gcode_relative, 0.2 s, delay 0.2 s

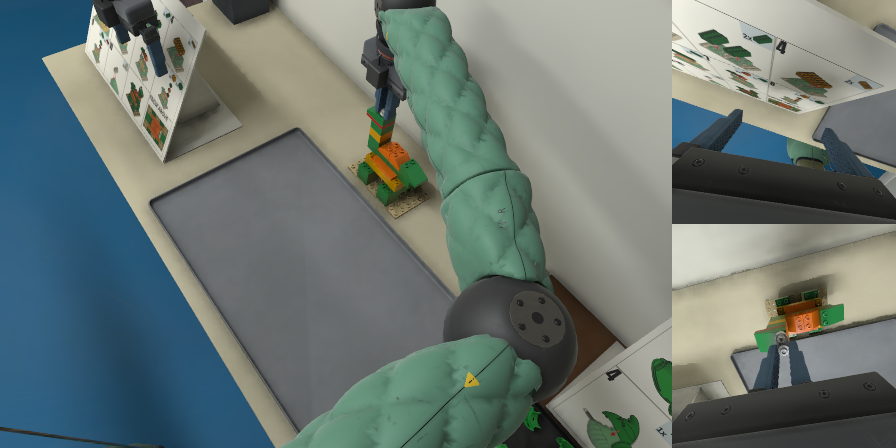R 925 90 964, 0 0 -100, -15 -99 0, 15. L 671 466 996, 0 0 -100, 0 -100 0, 110. Camera 383 -284 1594, 41 35 -84, 71 -70 5

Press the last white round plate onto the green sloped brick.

T1 G91 G1 X-1.1 Y-0.3 Z-3.3 A0.0 B0.0 C0.0 S0.0
